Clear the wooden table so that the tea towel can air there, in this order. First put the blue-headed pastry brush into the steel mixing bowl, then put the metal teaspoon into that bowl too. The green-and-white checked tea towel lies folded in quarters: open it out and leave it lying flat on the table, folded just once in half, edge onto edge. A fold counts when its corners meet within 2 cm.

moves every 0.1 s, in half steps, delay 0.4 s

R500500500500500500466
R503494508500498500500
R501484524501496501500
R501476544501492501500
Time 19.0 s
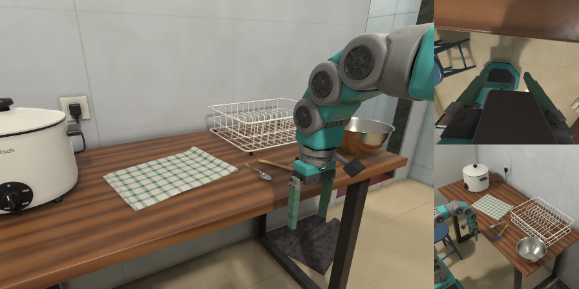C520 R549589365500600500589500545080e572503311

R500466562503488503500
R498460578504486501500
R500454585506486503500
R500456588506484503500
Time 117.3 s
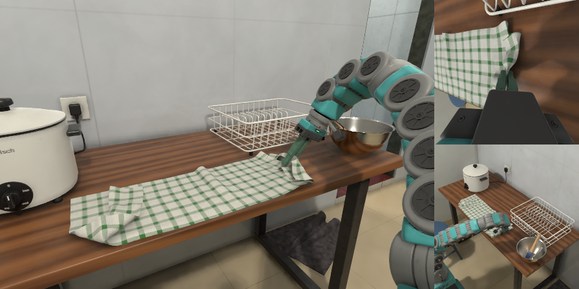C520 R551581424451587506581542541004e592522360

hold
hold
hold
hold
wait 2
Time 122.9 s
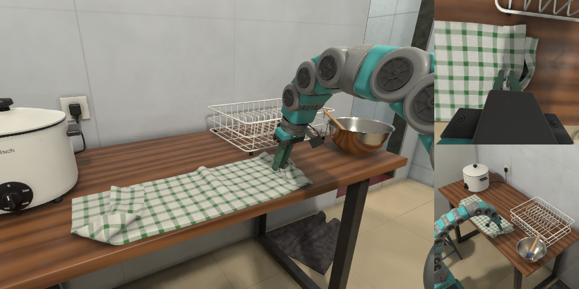C520 R545583422488594532590497544012e573510342

hold
hold
hold
hold
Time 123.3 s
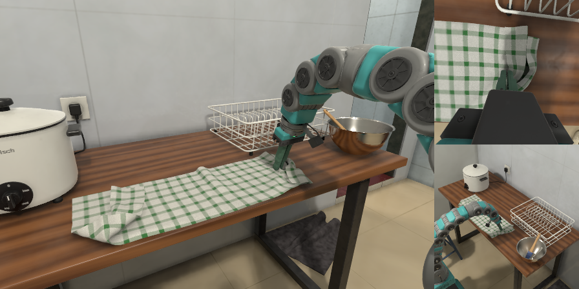C520 R545583422488594532590497544003e573510342

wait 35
R504488501
R508478503
R508470503
R507470501
R504482499
hold
hold
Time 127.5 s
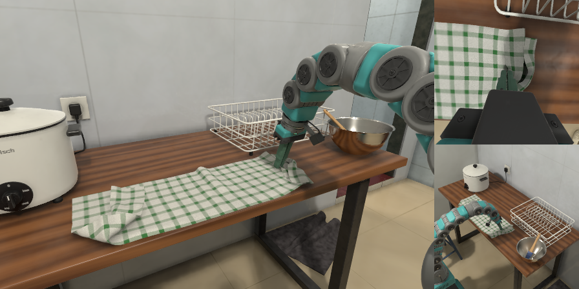C520 R546580423488594531590497544002e573509342

hold
hold
R501496501
hold
hold
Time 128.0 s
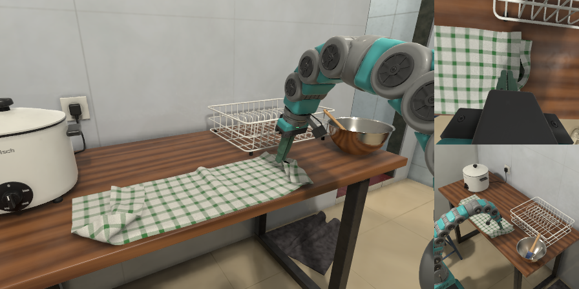C520 R546577423488594531590497544002e573508342

R501498499
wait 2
R513498504497498506500
R524496510494498511500
R528496511494500514500
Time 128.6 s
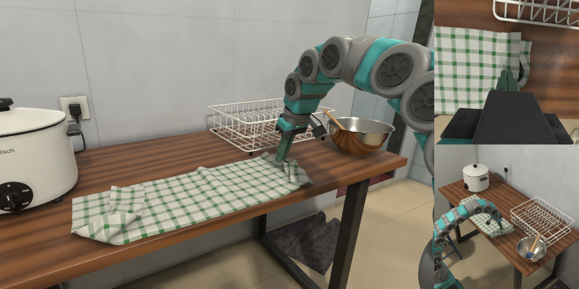C520 R546577423488594531590497544002e573508343

R527498510494500514500
R527500510494500514500
R527502510493500513500
R527504510493500513500
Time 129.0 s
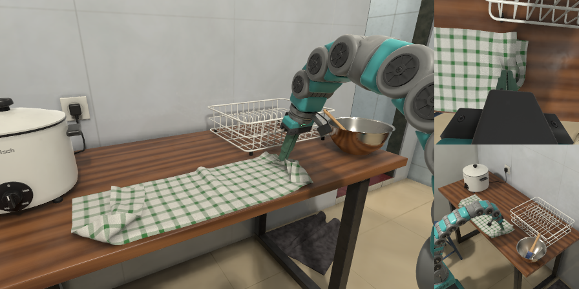C520 R550576425481594528589505545002e579510346

R524508510493500513500
R523510509493500513500
R521510507494500511500
R518508507496500510500
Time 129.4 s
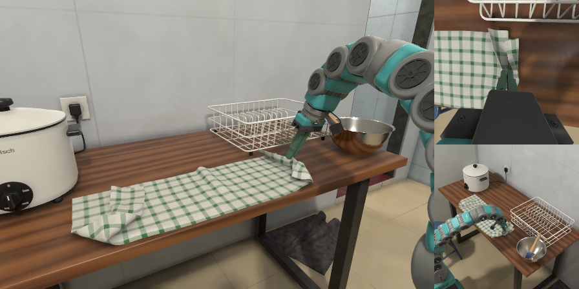C520 R556577427471593524588516544002e587513351

R513510504497500508500
R511512503497500506500
R511510503497500506500
R507506501
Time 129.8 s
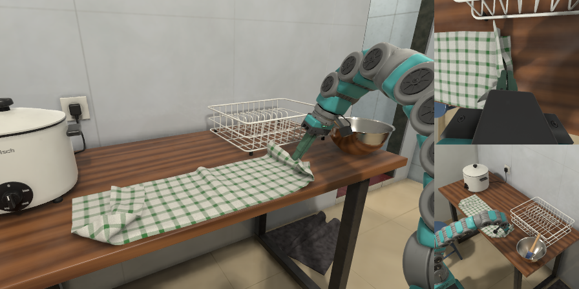C520 R561579429463591519586526543002e593518355

hold
hold
hold
hold
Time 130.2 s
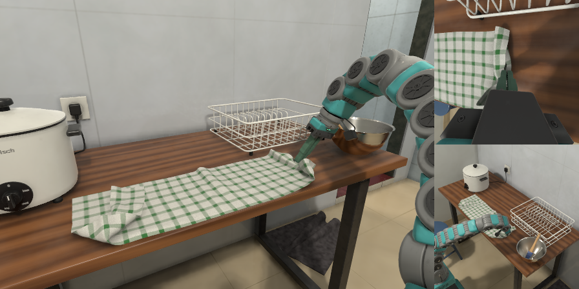C520 R563582430459589518585531543002e595520357

hold
hold
R500498497500500500528
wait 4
R500498500
hold
hold
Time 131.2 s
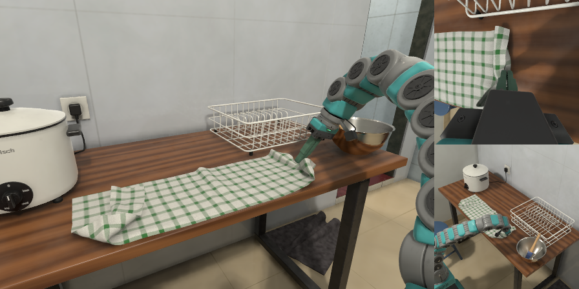C520 R563582430459590518585530543008e595520357

hold
hold
R504490496
R510470490
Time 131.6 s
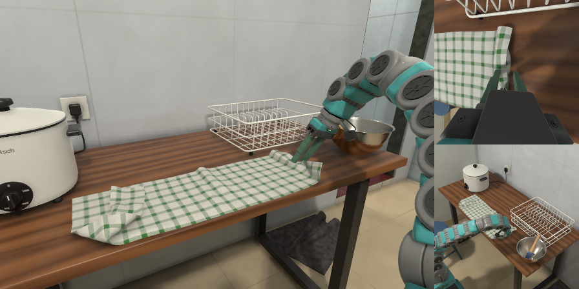C520 R563582430459590517585530543030e595520357

R510456482501500496500
R499456473507500484500
R483464463509498475500
R475468457511498469500
R472480460510500470500
R475484466509500477500
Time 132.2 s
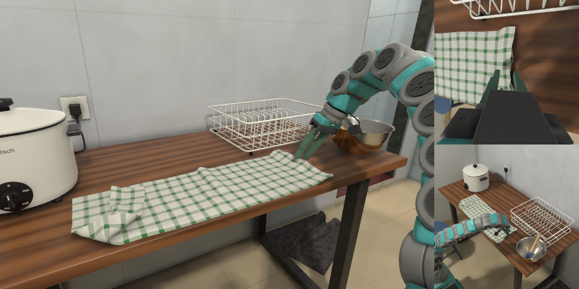C520 R565575427462590519586528543030e594515353

R483488477506498486500
hold
R500498497500500497500
R501500499500500500500
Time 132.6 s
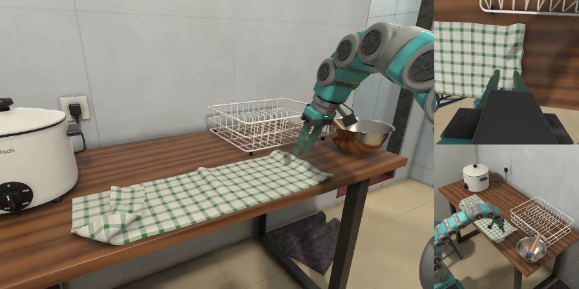C520 R558570418484595527589503545030e582507341

hold
R503500506499500504497
R501502521497502511497
R500504540497502520500
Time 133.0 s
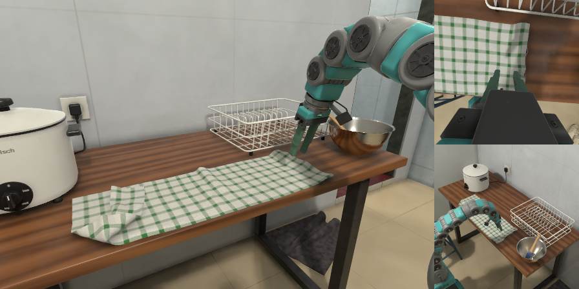C520 R557569417487595528589499545030e580506339

R498506555497502528500
R500506565496502533500
R501508569494504534500
R501508569497504534500
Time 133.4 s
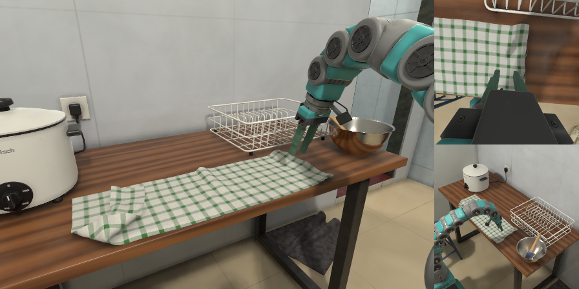C520 R557569420481595526589506544030e583508345

R503508565498504533500
R501506561497504531500e514568574
R500508554497504528500e518564569
R500510545499502524500e521558555
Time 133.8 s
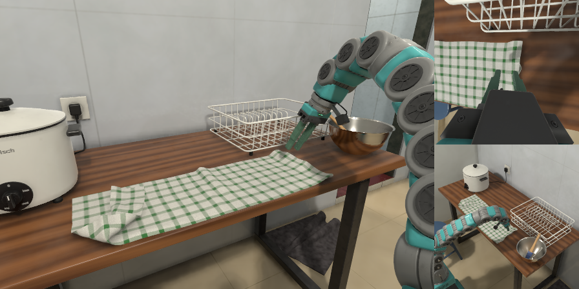C520 R558571435459589522586529542027e589520362

R497514528499500516500e517538534
R497514517500502508500e514512514
R494518508e511498500
R494520503e509494494
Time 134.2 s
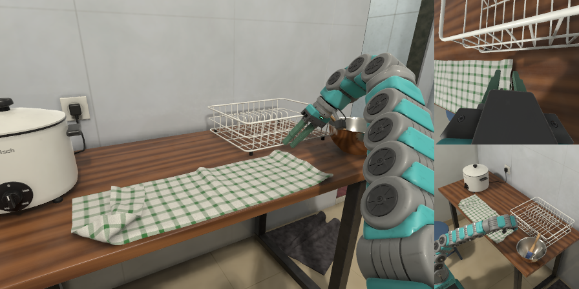C520 R558574448441578521578548539027e592535377

R497522500e509494494
R499518501e508494497
R499510499
hold
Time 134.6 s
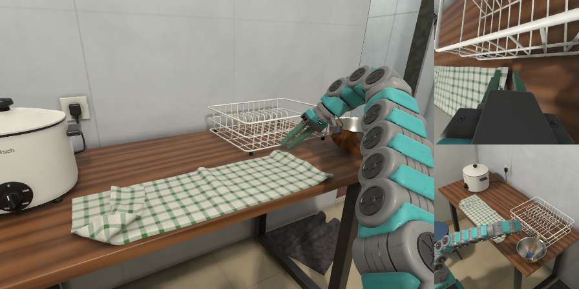C520 R557577451437575520576553538027e595536378

hold
hold
R496498496
R490494493
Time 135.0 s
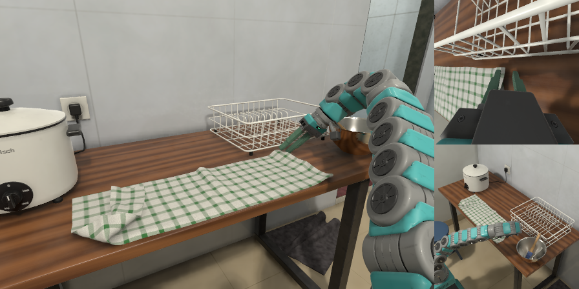C520 R557580452437575521576553538027e596535377

R487494490
R487494490
R489496489
R489498489
hold
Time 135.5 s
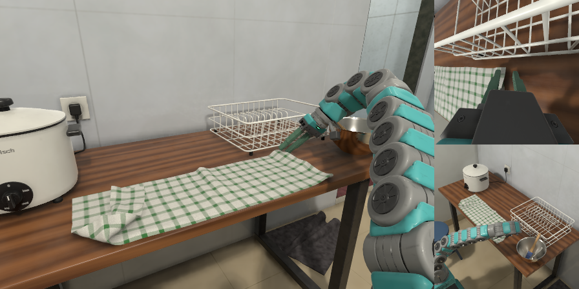C520 R555580451437575521576553538027e595533376

R499498499
hold
hold
hold
